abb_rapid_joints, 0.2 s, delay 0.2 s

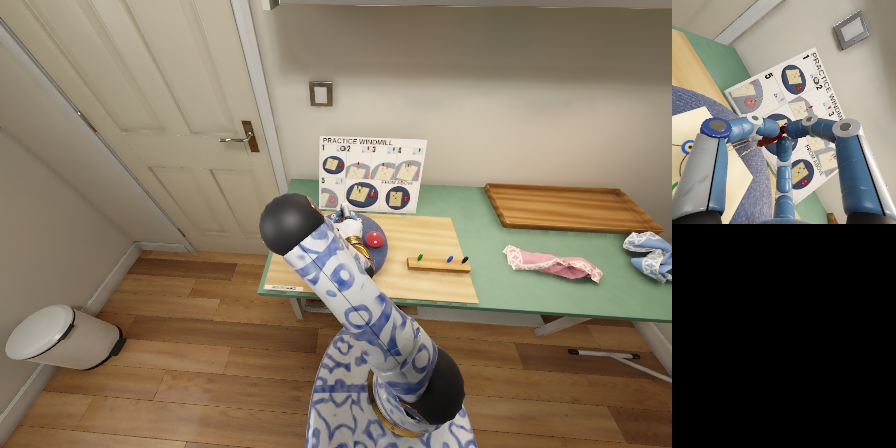R joints -55 50 -38 142 14 -82 88, 561 128 963, 98 17 -9, 20 -84 50, 10, tips 0 -14 133, 9 5 132, -12 7 133. Torso joints 520. Base. Head 0 50. Camera 17 151 1540, 64 0 -77, 0 -100 0
MoveAbsJ [-55.3,50.4,-37.7,141.9,14.2,-82.0,88.4], vmax, fine, tool0;
g_MoveTo 9.8;
Set_thumb [0.0,-14.0,132.5];
Set_index [9.3,5.4,132.3];
Set_middle [-12.0,7.1,132.7];
Set_torso [520.0];
Set_base [0.0,0.0,0.0];
Set_head [-0.1,50.3];

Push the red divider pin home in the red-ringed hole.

MoveAbsJ [-55.0,54.3,-36.4,140.9,18.1,-87.3,90.0], vmax, fine, tool0;
g_MoveTo 8.7;
Set_thumb [0.0,-12.6,131.9];
Set_index [10.3,5.4,132.3];
Set_middle [-11.0,6.0,131.8];
Set_base [0.1,0.0,0.0];
Set_head [-0.2,50.3];
